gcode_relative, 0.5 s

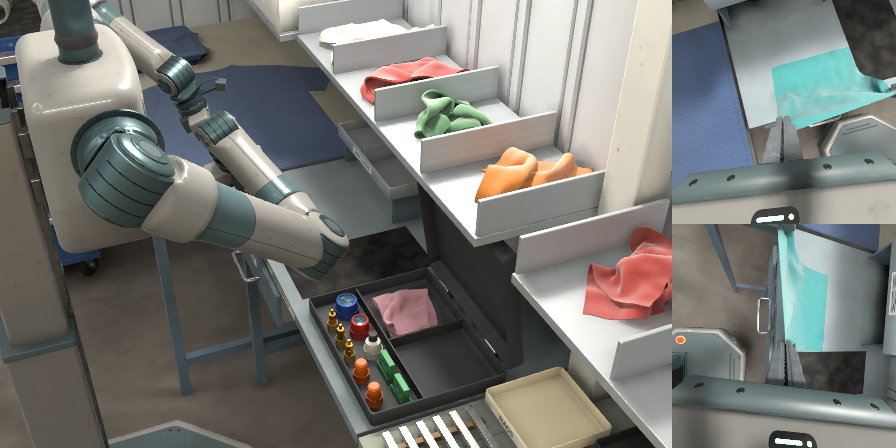R 363 249 129, 27 24 -93, 96 -10 25, 2. L 360 465 132, 37 -6 -93, -14 -99 1, 2. Base. Camera 7 -1286 1191, 28 77 -58, 94 -35 -2

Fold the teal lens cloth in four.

T1 G91 G1 X30.1 Y-6.0 Z-8.5 A-6.6 B5.3 C-0.3 S0.0
T2 G91 G1 X31.4 Y-4.1 Z-10.8 A1.0 B5.6 C-8.7 S0.0
